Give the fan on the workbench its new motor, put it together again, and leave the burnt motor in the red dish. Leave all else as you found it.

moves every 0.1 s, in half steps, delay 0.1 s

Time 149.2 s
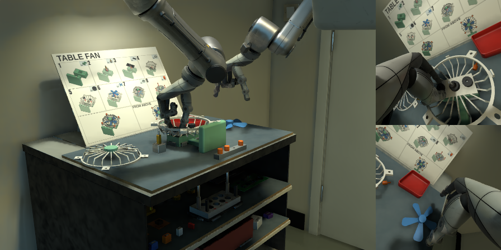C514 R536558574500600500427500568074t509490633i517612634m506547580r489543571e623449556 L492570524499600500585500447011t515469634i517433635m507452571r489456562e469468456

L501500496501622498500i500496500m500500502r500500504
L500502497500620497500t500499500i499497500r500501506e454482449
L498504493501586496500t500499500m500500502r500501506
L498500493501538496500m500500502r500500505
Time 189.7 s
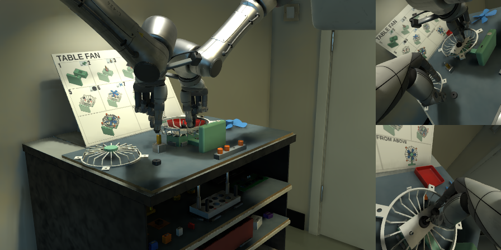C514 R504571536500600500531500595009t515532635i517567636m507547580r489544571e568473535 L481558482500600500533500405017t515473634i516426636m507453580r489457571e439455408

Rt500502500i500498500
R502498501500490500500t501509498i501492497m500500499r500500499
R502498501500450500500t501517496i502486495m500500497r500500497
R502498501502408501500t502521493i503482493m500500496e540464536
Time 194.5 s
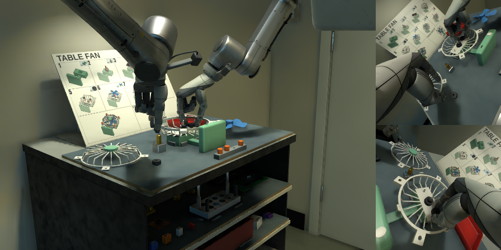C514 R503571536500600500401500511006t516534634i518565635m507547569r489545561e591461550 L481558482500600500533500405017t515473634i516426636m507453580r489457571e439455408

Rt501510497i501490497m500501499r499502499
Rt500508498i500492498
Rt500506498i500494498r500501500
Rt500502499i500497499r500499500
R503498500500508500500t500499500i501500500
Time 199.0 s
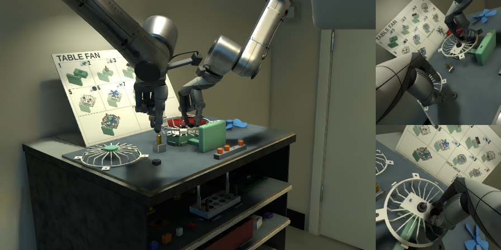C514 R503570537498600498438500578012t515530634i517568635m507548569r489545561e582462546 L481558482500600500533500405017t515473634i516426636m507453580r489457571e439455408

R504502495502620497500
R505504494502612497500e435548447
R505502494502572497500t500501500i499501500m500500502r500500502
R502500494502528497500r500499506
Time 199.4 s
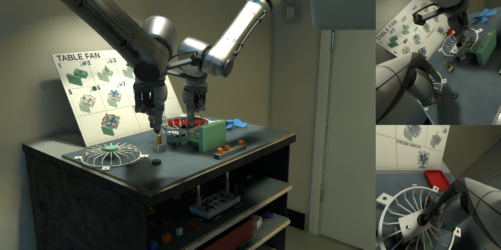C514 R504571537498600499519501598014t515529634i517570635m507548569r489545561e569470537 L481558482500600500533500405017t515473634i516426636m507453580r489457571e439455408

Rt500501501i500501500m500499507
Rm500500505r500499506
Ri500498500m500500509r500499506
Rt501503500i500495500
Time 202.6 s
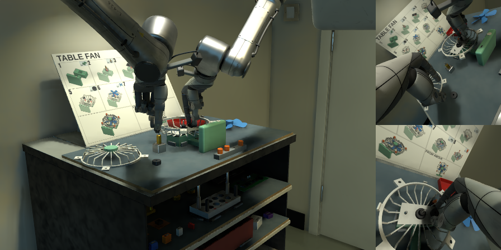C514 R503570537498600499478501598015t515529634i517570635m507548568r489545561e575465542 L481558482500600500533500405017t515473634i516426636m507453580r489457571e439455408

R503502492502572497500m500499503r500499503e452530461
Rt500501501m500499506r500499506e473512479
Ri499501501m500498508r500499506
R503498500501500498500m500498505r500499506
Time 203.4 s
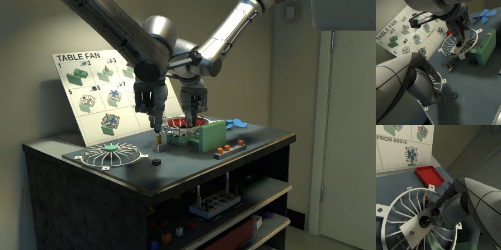C514 R504571536500600501531499595013t515530634i516572636m507546578r489543571e566471535 L481558482500600500533500405017t515473634i516426636m507453580r489457571e439455408

R504498501t501502500i501493500
R503498502500498500500t500502499i500497499
Rt501509498i501491497m500500499r500500499
R503498500500490500500t502517495i502486495m500500496r500500497
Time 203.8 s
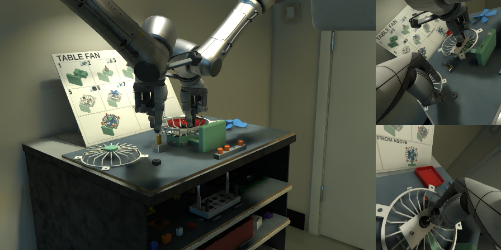C514 R504571537500600501531499595009t515531635i517566636m506547580r489544571e566471535 L481558482500600500533500405017t515473634i516426636m507453580r489457571e439455408

R503498500499450502500t502522493i503482493
R502498501499408502500t502521493m500500496r500500497e540464536
R502496501499386502500t502520494m500500497r500500497
R502496501499380502500t502520494m500500497r500500497e563464543
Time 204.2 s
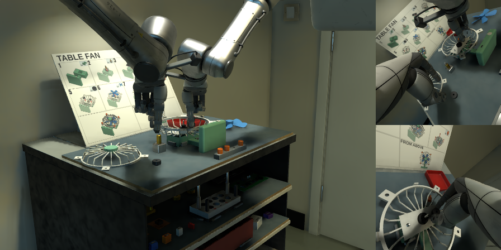C514 R503571537500600500496500600006t516533634i517564635m507547577r489544568e570467539 L481558482500600500533500405017t515473634i516426636m507453580r489457571e439455408

R502498501499380502500t502520494m500500497r500500497
R503496500499380502500t502520494m500500497r500501497e570478537
R503496500499378502500t502520493m500500497r500501497
R503498500499386502500t502521493m500500497r500501497
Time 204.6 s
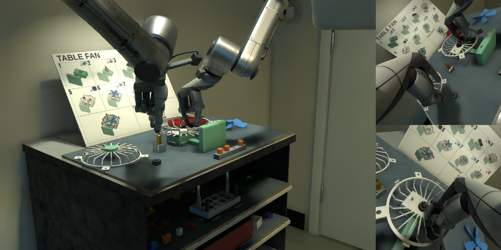C514 R503571536501600501421500561007t516533634i517564635m507547573r489544564e584460547 L481558482500600500533500405017t515473634i516426636m507453580r489457571e439455408

R506498499498428503500t502520493m500500497
R506498502496474502500t502520494m500501497r500501498
R504496501497496500500t502519494i503482494
Rt502518494r499502499
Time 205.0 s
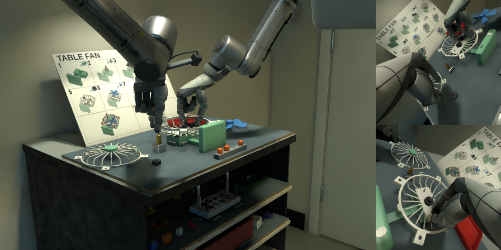C514 R503571536500600500401500511006t516535634i517566635m507548569r489545561e592461550 L481558482500600500533500405017t515473634i516426636m507453580r489457571e439455408

R502498501t502518494i503481493
Rt501518494
Rt501513496i502485495
Rt500505499i500495499
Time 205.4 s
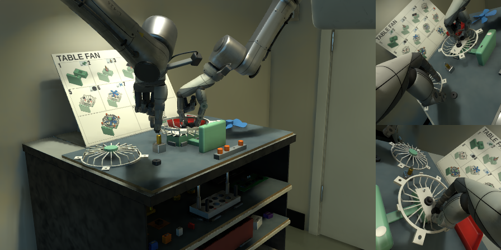C514 R504571536500600500401500511006t516535634i518566636m507548568r488547560e592461550 L481558482500600500533500405017t515473634i516426636m507453580r489457571e439455408

R503498500500508500500t500499500i500501500e490496497
R500498500500550500500e472490491
R500498500500594500500i500501500e449494481
R501496498500616500500t500501500
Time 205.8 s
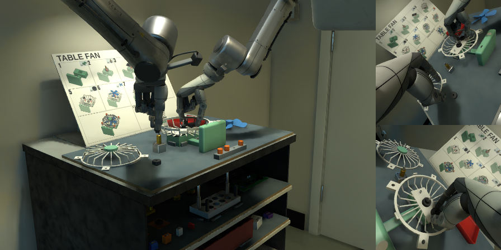C514 R503571537499600499406500535010t515532634i518567636m507548568r488547560e590460550 L481558482500600500533500405017t515473634i516426636m507453580r489457571e439455408

R501492496501620498500t500499499i500503500e430514466
R504496495502620497500t500499499i500504500e422524457
R502498497504620495500t500498499e419530450
R504502495502622497500
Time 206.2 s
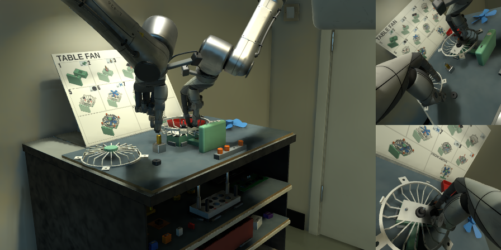C514 R504570537499600499467501594014t515529634i518571636m507548568r488547560e578462544 L481558482500600500533500405017t515473634i516426636m507453580r489457571e439455408

R504504495502614497500e435550447
R505502494502572497500t500501500i500501500m500499502r500499502
R502500494502526497500i499501500m500499505r501498504
Rm500500506r501499505
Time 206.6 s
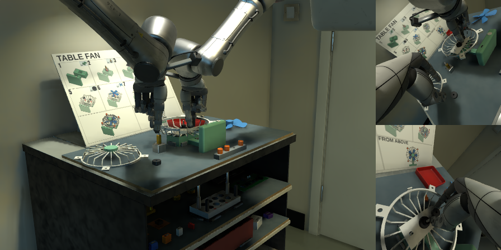C514 R504571537499600500531501595015t515529634i517572636m507548569r489546561e567470536 L481558482500600500533500405017t515473634i516426636m507453580r489457571e439455408

Rm500500507r500499506
Rt500500501i500497500m500500508r500498507
R503498500t500503501i500493500
Rt501504500m500500503r500499503
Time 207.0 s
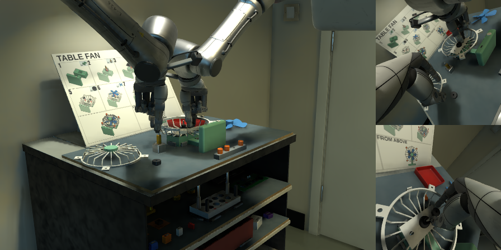C514 R504571537500600500531500595014t515529634i517571636m507547579r489544569e566470535 L481558482500600500533500405017t515473634i516426636m507453580r489457571e439455408

Rt501505500i500493499
R503498500500498500500t500501500i500495500
Rt500507498i501491497m500500499
R503498500500492500500t501514496i502485495m500500496r500500497
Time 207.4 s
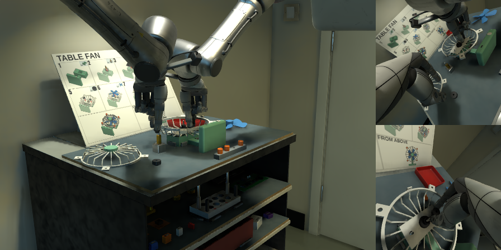C514 R504571537500600500530500595009t515531635i516566637m507547580r489543571e566470535 L481558482500600500533500405017t515473634i516426636m507453580r489457571e439455408

R502498501500450500500t502520493i504480492
R500496500500406500500t501519494i503481493m500500497r500500497e539464535
R503496500499386502500t502520494m500500497r500500497
R503496500499382502500t502520494m500500497r500500497e563462543
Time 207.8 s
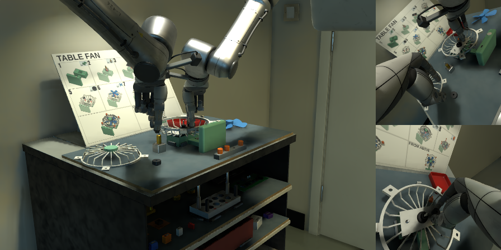C514 R503571537501600501485499599007t516533634i517564635m507547576r489544568e570467539 L481558482500600500533500405017t515473634i516426636m507453580r489457571e439455408

R503496500499380502500t502520494m500500497r500500497
R503496500499378502500t501519494m500500497r500501497e572478538
R504496498498378503500t502520494m500500497r500501497
R504496498496386502500t501519494m500500497r500501497
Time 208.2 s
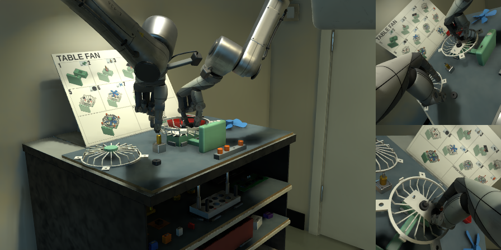C514 R503571536501600501420500561007t516533634i517564635m507548573r489544564e583460547 L481558482500600500533500405017t515473634i516426636m507453580r489457571e439455408

R504498501497430500500t501520494m500500497
R504498501497474500500t501519494m500500497r500501498
Rt501519494m500501498
R504498501499500502500t501518494i503481493r500502499
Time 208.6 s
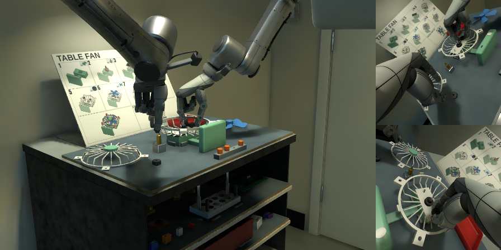C514 R503571536500600500401500511007t516533634i517564636m507548569r489545561e591460550 L481558482500600500533500405017t515473634i516426636m507453580r489457571e439455408

Rt501518494
Rt501518494
Rt501514496i503485495
Rt500505499i501495499
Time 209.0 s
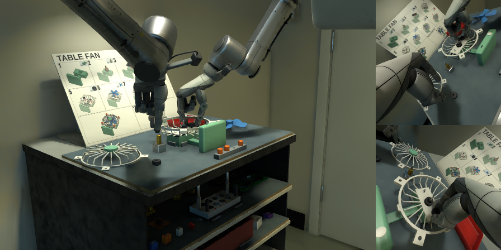C514 R503571536500600500401500511007t516534634i517565636m507549568r489547560e592461550 L481558482500600500533500405017t515473634i516426636m507453580r489457571e439455408

R503498500500510500500t500499500i500501500
R502496501500550500500e472488491
R502496501500594500500t500499500e445488480
R503496500500616500500t500499500i500500499e435496473
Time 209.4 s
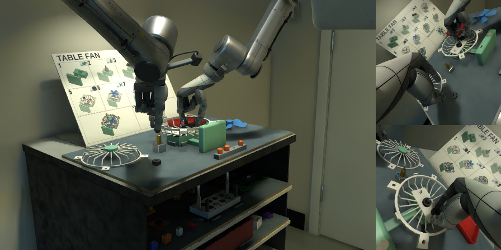C514 R503571537499600499406499535010t515531634i517567636m507549568r489547560e590460550 L481558482500600500533500405017t515473634i516426636m507453580r489457571e439455408

R502494497501620498500t500498500i500503500
R502494497502620497500t499497500i499506500m500499503r500498503e422522457
R502498497502620497500t499497500m500499504r500499505
R502502497502620497500t500498500m500499508r500499506e429542448
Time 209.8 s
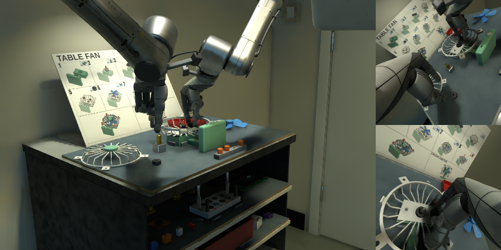C514 R503570537498600499467501594015t515528634i516570636m507548570r489546562e577462544 L481558482500600500533500405017t515473634i516426636m507453580r489457571e439455408

R505504494502614497500m500500505r500499506
R505502494504572495500t500501500m499501504r500499505
R504502495502526497500t500502500m499500502r500498504
R503498500501504498500m500500502
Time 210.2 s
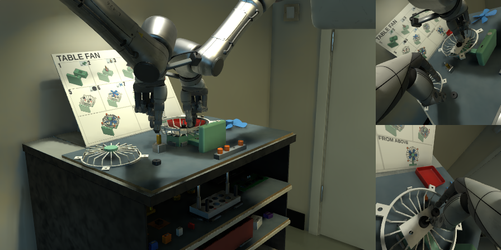C514 R504571537500600500531500595016t515528634i516573636m507548576r489544569e567470535 L481558482500600500533500405017t515473634i516426636m507453580r489457571e439455408

Rm500500502
Rt500502500i500497500m500500503r500500501
R501498498t501505500i501494500
Rt501505500i501493500
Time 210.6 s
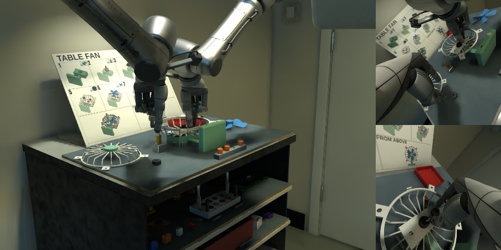C514 R504571537500600500531500595013t515530634i516571636m507547579r489543571e566470535 L481558482500600500533500405017t515473634i516426636m507453580r489457571e439455408

Rt500501500i500493500m500500501
R503498500500498500500t500499500i500496500
Rt501508498i501492497m500500499r500500499
R503498500500490500500t502516496i503486495m500500496r500500497
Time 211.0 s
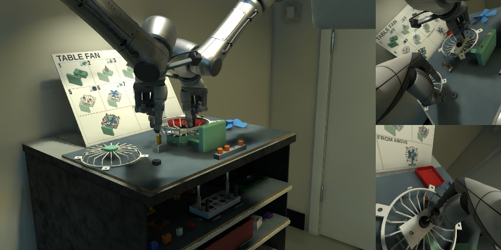C514 R504571537500600500530500595010t515531635i517566636m507547580r489543571e566470535 L481558482500600500533500405017t515473634i516426636m507453580r489457571e439455408

R502498501500450500500t501516495i502487495e515478517
R502498501499408502500t501514496m500500497r500500497
R503498500499386502500t501512497i501490497m500500497r500500497e553458543
R503496500499380502500t501514496i502489496m500500497r500500497
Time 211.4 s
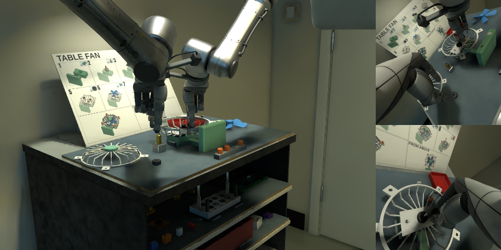C514 R503571537501600500496500600007t516533634i517564635m507547576r489543568e570466539 L481558482500600500533500405017t515473634i516426636m507453580r489457571e439455408

R503496500499380502500t501516495i502487495m500500497r500500497e567470541
R503498500499380502500t502517495i503485495m500500497r500501497
R501496498498380503500t502519494i503483494m500500497r500501497e567494531
R503496500496386502500t502519494m500500497r500501497
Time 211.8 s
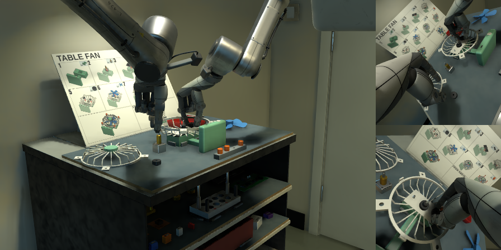C514 R503571536500600501414500551007t516533634i517564635m507548572r489544564e582459547 L481558482500600500533500405017t515473634i516426636m507453580r489457571e439455408

R506498499497428500500t501519494i502484494m500500497
Rt502519494m500501497r500501498
R503498500499496502500t501518494
Rt501515496i503485495r500502499
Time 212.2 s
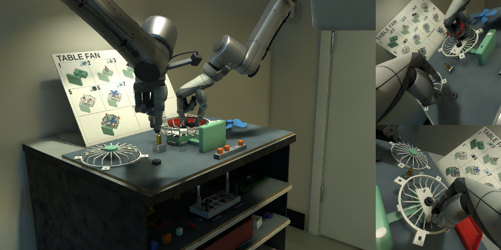C514 R503571536500600500401500511007t516534634i517565635m507548568r489545561e590460550 L481558482500600500533500405017t515473634i516426636m507453580r489457571e439455408

Rt500509497i501491497
Rt500503499i500497499r500500501
R503498500500508500500t500499500i499500500r500499501
R502498501499550502500
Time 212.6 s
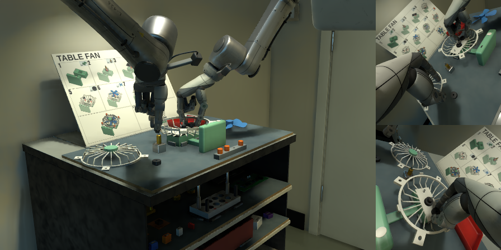C514 R503571536500600500401500512008t516533634i517566636m507549568r489546561e591460550 L481558482500600500533500405017t515473634i516426636m507453580r489457571e439455408

R502496501499594502500t500499500i500500499
R503494500500614500500i500501500
R502494497501620498500t500498500i500503500
R504496495502620497500t500498499i500504500
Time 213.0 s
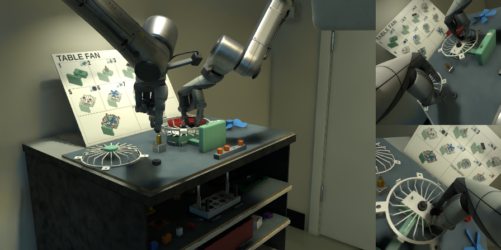C514 R504570537498600499429500571011t515531634i517567635m507549568r489546561e585461548 L481558482500600500533500405017t515473634i516426636m507453580r489457571e439455408

R504498495502622497500e427542454
R502502497502620497500t500499500
R501502496502612497500m500499502r500499501e433548446
R503502492502572497500t500501500
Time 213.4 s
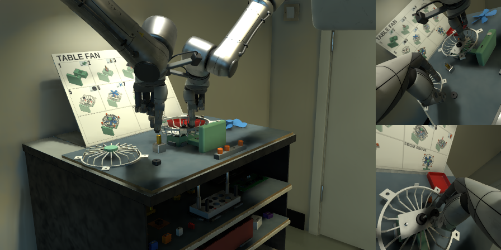C514 R504570537498600499510501600015t515528634i517570635m507549568r489546561e573469540 L481558482500600500533500405017t515473634i516426636m507453580r489457571e439455408

Ri499501500m500498504r500499504
Rt500501500m500497505r500499506
R503498500501500498500i500501500m500500507r500499506
Rm500501506r500499505
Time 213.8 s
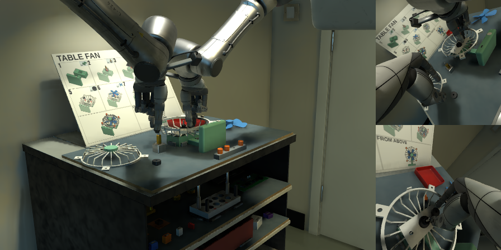C514 R504571537500600500531500595013t515529634i516572635m507545573r489544566e568473536 L481558482500600500533500405017t515473634i516426636m507453580r489457571e439455408

Ri500499500m499502506r500500504
Rt501504500i500496500
Rm500500502
Ri500495500
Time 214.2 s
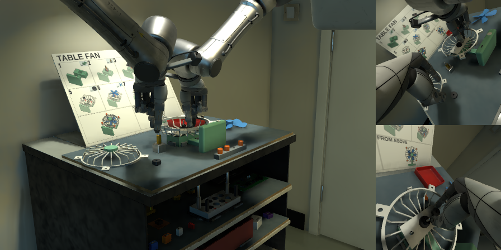C514 R504571536500600501531499595012t515531634i517570635m506547580r489544571e567473535 L481558482500600500533500405017t515473634i516426636m507453580r489457571e439455408

R503498500500498500500t500498500i500495500
Ri501495500
R503498500500490500500t500503499i500498499
R502498501499450502500t501510498i501492497m500500498r500500498
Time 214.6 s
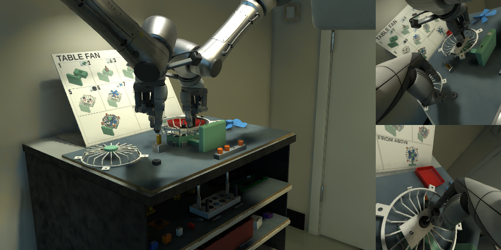C514 R504571537500600501529499596010t515530634i517566636m507547580r489544571e567473535 L481558482500600500533500405017t515473634i516426636m507453580r489457571e439455408

R502498501499408502500t501515497i502488496m500500496r500500497e542464537
R504498501500386500500t501511497i502490497r500500497
R504498501500380500500t501513497i502490497m500500497r500500497e563460543
R503498500499380502500t501514496i502488496m500500497r500500497
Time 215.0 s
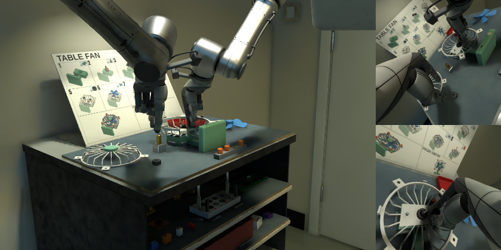C514 R503571536501600501464499593007t516533634i517565635m507547576r489544568e575467542 L481558482500600500533500405017t515473634i516426636m507453580r489457571e439455408

R503498500498380503500t501515496i502487496m500500497r500500497e570474537
R503498500496380502500t501515496m500500497r500501497
R504498501497388500500t501515496m500500497r500501497
R507498501499428502500t501515496m500500497r500501497
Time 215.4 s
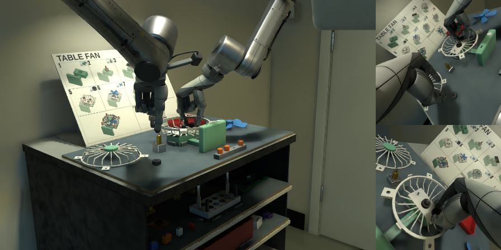C514 R503571536500600501405500532006t516533634i518564635m507547573r489544564e587460549 L481558482500600500533500405017t515473634i516426636m507453580r489457571e439455408

R506498502499472502500t501514495m500500497r500501497
Rt501513496m500500497
Rt501513496i502486495m500501498r500501498
Rt501510497i501489496r500501499
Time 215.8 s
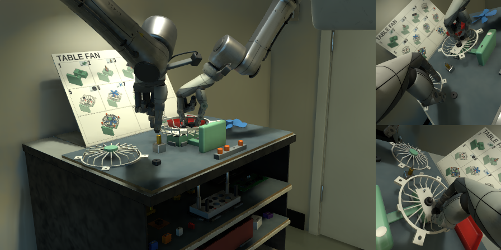C514 R503571536500600501401500510006t516534634i518565635m507547569r489546561e592461550 L481558482500600500533500405017t515473634i516426636m507453580r489457571e439455408

Rt500503499i500496499m500500501r500500501
R503498500500510500500t500499500i500500501
R502498501499550502500i500501500e478496493
R502498501499594502500t500499500
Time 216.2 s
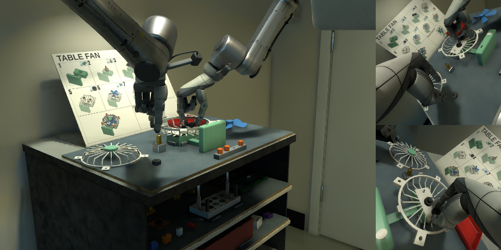C514 R503571536500600500402500518008t516533634i517567636m507548569r489546561e592461550 L481558482500600500533500405017t515473634i516426636m507453580r489457571e439455408

R502496501500616500500t500499500i500500499e441508475
R502494497501622498500t500498500i500503500
R502496497502620497500i500503500e423528459
R505500496502620497500
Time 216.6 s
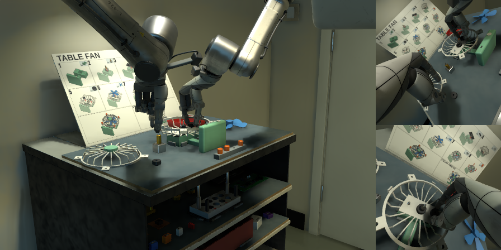C514 R504570537498600499447500585012t515530634i517569636m507548569r489546562e583463546 L481558482500600500533500405017t515473634i516426636m507453580r489457571e439455408

R502500497502622497500i500502500m500500502r500499503e425542447
R502504497502614497500m500499503
R504502495502572497500r500499502
Ri499501500m500500504r500499502
